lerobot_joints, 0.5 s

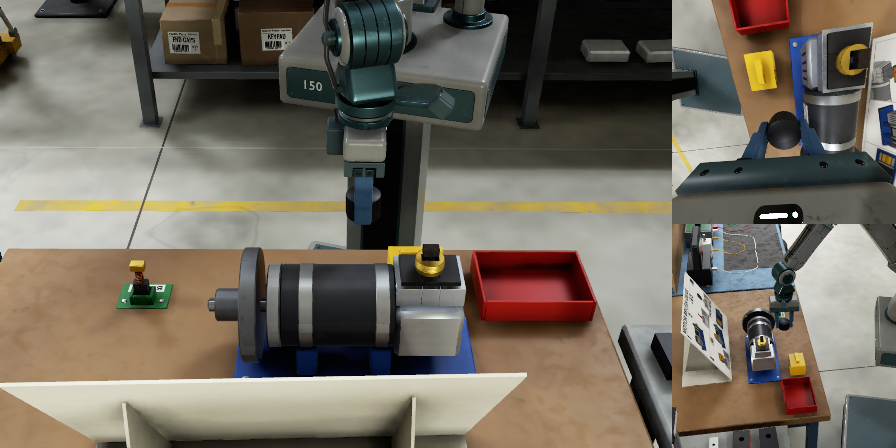R joints 8 35 28 109 -24 42 -71, 528 116 172, 0 0 -100, 97 25 0, 42. Torso joints 570. Camera 1317 315 741, -77 -23 -60, -29 96 0
{"j1.pos": 7.9, "j2.pos": 34.8, "j3.pos": 28.0, "j4.pos": 109.2, "j5.pos": -23.5, "j6.pos": 41.6, "j7.pos": -70.5, "grip.pos": 38, "t1.pos": 569.5}

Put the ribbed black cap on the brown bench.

{"j1.pos": -3.4, "j2.pos": 39.2, "j3.pos": 8.0, "j4.pos": 116.8, "j5.pos": -11.9, "j6.pos": 24.5, "j7.pos": -21.3, "grip.pos": 29, "t1.pos": 569.5}
